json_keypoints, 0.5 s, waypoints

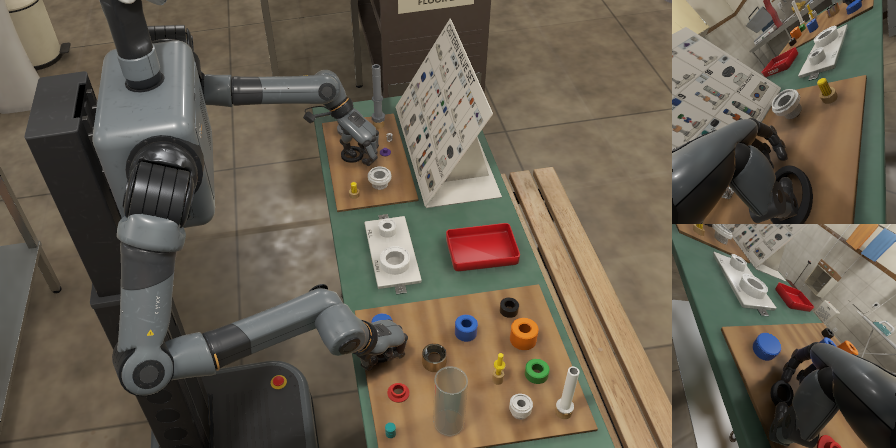R 406 -255 1, 0 0 -100, 87 48 0, 15, tips 17 24 108, 26 67 109, 6 44 66, -13 41 59. L 464 375 -1, 0 0 -100, -75 66 0, 13, tips 17 -25 108, 26 -65 109, 6 -44 74, -13 -40 67. Base. Camera 283 -1166 1310, 4 71 -70, 99 -14 -8
{"right": {"points": [406.4, -254.5, 120.6, 390.9, -263.5, 0.6, 421.8, -246.4, 0.6], "thumb": [17.0, 24.0, 107.5], "index": [25.8, 67.2, 109.1], "middle": [5.6, 44.4, 65.9], "ring": [-13.4, 41.2, 58.5]}, "left": {"points": [464.1, 375.0, 119.4, 451.6, 386.2, -0.6, 476.2, 364.6, -0.7], "thumb": [17.2, -25.3, 107.7], "index": [25.6, -64.9, 109.0], "middle": [5.6, -44.2, 74.4], "ring": [-13.1, -40.3, 66.7]}, "base": [0.0, 0.0, 0.000]}

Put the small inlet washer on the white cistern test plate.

{"right": {"points": [406.5, -254.4, 120.3, 392.8, -262.5, 0.4, 420.2, -247.3, 0.3], "thumb": [17.8, 25.6, 106.5], "index": [25.8, 63.0, 107.7], "middle": [5.6, 44.3, 65.3], "ring": [-13.3, 41.4, 58.3]}, "left": {"points": [464.1, 375.2, 118.3, 452.4, 385.6, -1.7, 475.5, 365.2, -1.8], "thumb": [16.8, -27.5, 108.0], "index": [25.4, -65.6, 109.1], "middle": [5.6, -44.3, 75.3], "ring": [-13.2, -40.3, 67.1]}}
